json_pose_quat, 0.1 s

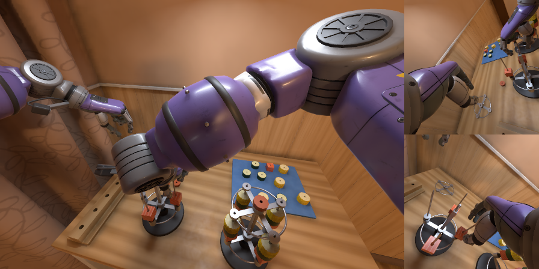R 375 81 180, 0 0 -100, 98 -20 0, 41, tips 15 19 124, 24 75 125, 6 75 125, -10 40 66. L 524 261 261, 13 -10 -99, -36 92 -14, 10, tips 15 -29 124, 15 -65 125, 7 -43 74, -10 -40 66. Base. Camera 115 0 533, 82 0 -57, 0 -100 0
{"right": {"position": [0.375, 0.081, 0.180], "rotation": [0.001, 0.776, 0.631, -0.002], "gripper": 0.041, "thumb": [0.015, 0.019, 0.124], "index": [0.024, 0.075, 0.125], "middle": [0.006, 0.075, 0.125], "ring": [-0.010, 0.040, 0.066]}, "left": {"position": [0.524, 0.261, 0.261], "rotation": [0.055, -0.188, 0.979, -0.061], "gripper": 0.010, "thumb": [0.015, -0.029, 0.124], "index": [0.015, -0.065, 0.125], "middle": [0.007, -0.043, 0.074], "ring": [-0.010, -0.040, 0.066]}, "base": [0.000, 0.000, 0.000]}

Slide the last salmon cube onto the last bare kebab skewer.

{"right": {"position": [0.374, 0.080, 0.212], "rotation": [0.001, 0.776, 0.630, -0.002], "thumb": [0.015, 0.020, 0.124], "middle": [0.006, 0.074, 0.125], "ring": [-0.010, 0.041, 0.065]}, "left": {"thumb": [0.015, -0.029, 0.125], "middle": [0.006, -0.043, 0.074]}}
